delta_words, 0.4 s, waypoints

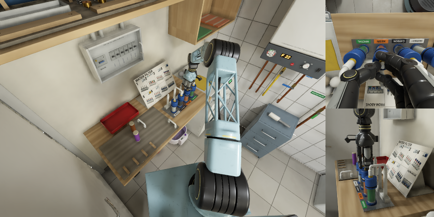R 231 857 927, 0 100 0, -73 0 -68, 6, tips 0 -8 174, 30 -2 173, 0 21 178, -30 -2 173. Camera 1045, 0 78 62, 100 0 0

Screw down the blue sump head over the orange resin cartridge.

R near 3 cw 36 close 6t500518490i500500500m500481494r500500500
